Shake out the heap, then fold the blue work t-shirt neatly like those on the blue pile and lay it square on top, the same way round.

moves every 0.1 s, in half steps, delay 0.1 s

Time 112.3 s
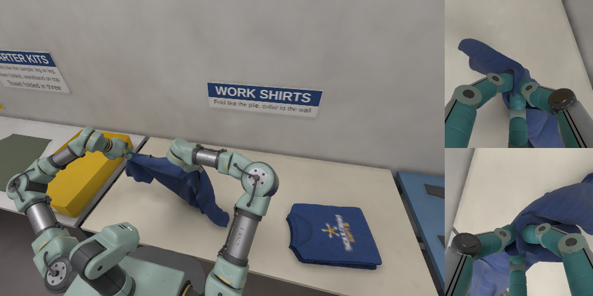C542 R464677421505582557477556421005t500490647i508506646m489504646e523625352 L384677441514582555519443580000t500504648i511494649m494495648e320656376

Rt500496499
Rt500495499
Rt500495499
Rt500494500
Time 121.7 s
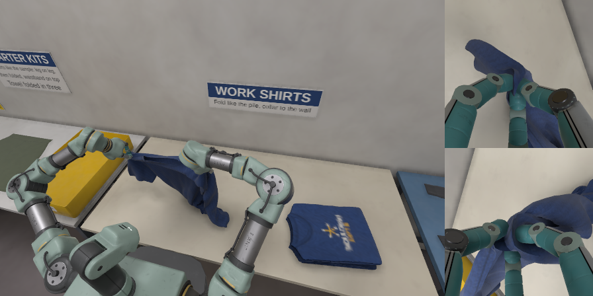C542 R475677418504582557477556421010t500480647i504500643m485499646e532627347 L384677441515582555519443580000t500504647i511494649m494495648e320656376

Rt500502500m500503500
Rm500503500
Rt500502500m500503500
Rt500502500m500503500
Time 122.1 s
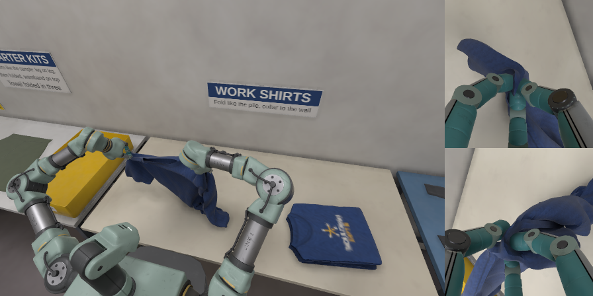C542 R475677418505582557477556421012t500481648i497499639m479503647e532627347 L384677441514582555519443580000t500504647i511494649m494495648e320656376

Rt500502500m500503500
Rt500503500m500503500
Rt500503499m500503500
Rt500503499m500503500
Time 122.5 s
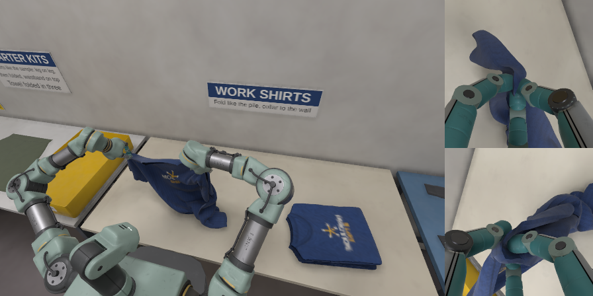C542 R475677418505582557477556421015t500483648i495498638m476506648e532627347 L384677441514582555519443580000t500504647i511494649m494495648e320656376

Rt500504499m500503500
Rm500503500
Rm500503500
Rt500504499m500503500
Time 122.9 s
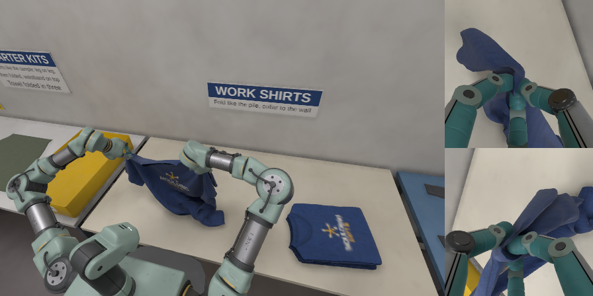C542 R475677418505582557477556421016t500485648i494498637m475510648e532627347 L384677441514582555519443580000t500504647i511494649m494495648e320656376

Rm500503500
Rm500503500
Rt500505498
Rm499502500
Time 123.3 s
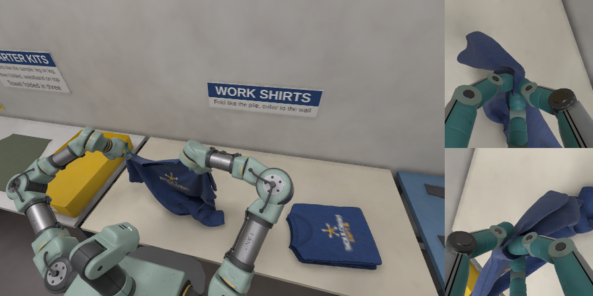C542 R475677418505582557477556421016t500486648i494499637m475513648e532627347 L384677441514582555519443580000t500504647i511494649m495495648e320656376

hold
hold
Rm499501500
hold
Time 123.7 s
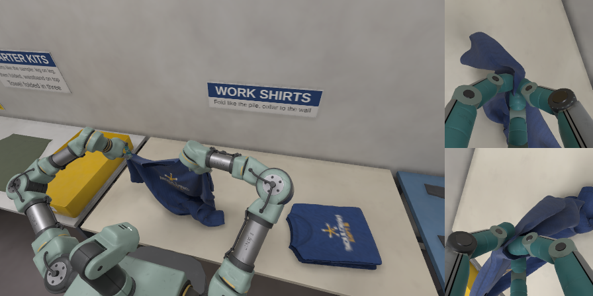C542 R475677418505582557477556421017t500486648i494499637m474515649e532627347 L384677441514582555519443580000t500504647i511494649m495495648e320656376

hold
Rm499501500
hold
hold
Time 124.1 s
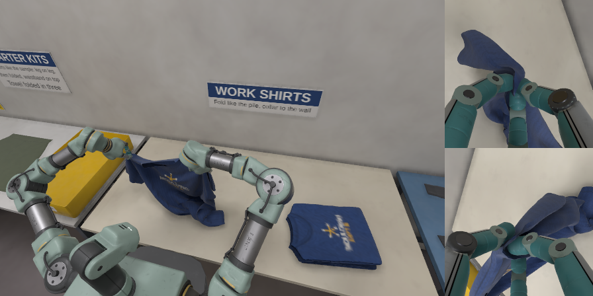C542 R475677418505582557477556421018t500486648i494499637m473516649e532627347 L384677441514582555519443580000t500504647i511494649m495495648e320656376

Rm499501500
hold
hold
Rm499501500
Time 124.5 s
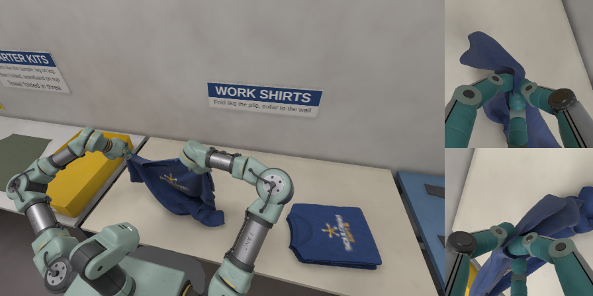C542 R475677418505582557477556421019t500487648i494499637m472516649e532627347 L384677441514582555519443580000t500504647i511494649m495495648e320656376

hold
hold
Rm499501500
hold
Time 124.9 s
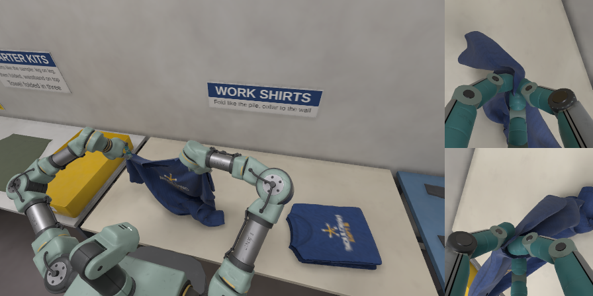C542 R475677418505582557477556421020t500487648i494499637m471517649e532627347 L384677441514582555519443580000t500504647i511494649m495495648e320656376

hold
hold
hold
hold
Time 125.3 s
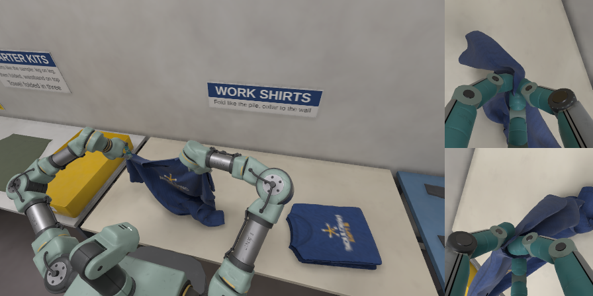C542 R475677418505582557477556421020t500487648i494499637m470518649e532627347 L384677441514582555519443580000t500504647i511493649m495495648e320656376

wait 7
Rm503498499
Rm501499500
Rm502499500
Rm502499500
hold
Rm502499500
Rm502499500
Rm502499500
Rm502499500
Rm502499500
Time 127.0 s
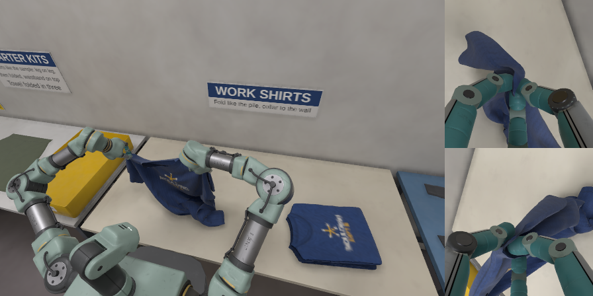C542 R475677418505582557477556421017t500487648i494499637m474515649e532627347 L384677441514582555519443580000t500504647i511493649m495495648e320656376

Rm502498500
Rm502498499 Li463521468
Rm503498499
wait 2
Rm502499500
Rt500513495m509495498
hold
Rm510495498
Rm509495498
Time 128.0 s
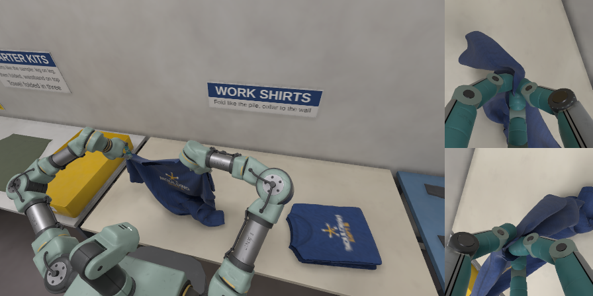C542 R475677418505582557477556421010t500489647i493501637m481511648e532627347 L384677441514582555519443580000t500504647i511493649m495495648e320656376

Rm509494497
Rm510494496
Rm511494496
hold
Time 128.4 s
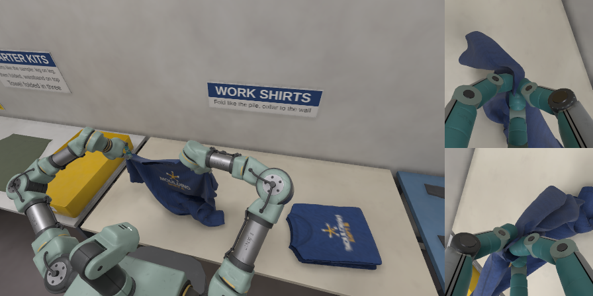C542 R475677418505582557477556421008t500490647i494501637m483510648e532627347 L384677441514582555519443580000t500504647i511493649m495495648e320656376

hold
Rm511493495
hold
hold
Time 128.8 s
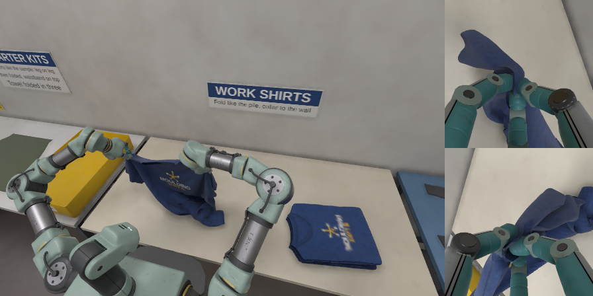C542 R475677418505582557477556421008t500489647i494501638m484510648e532627347 L384677441514582555519443580000t500504647i511493649m495495648e320656376

hold
hold
hold
hold
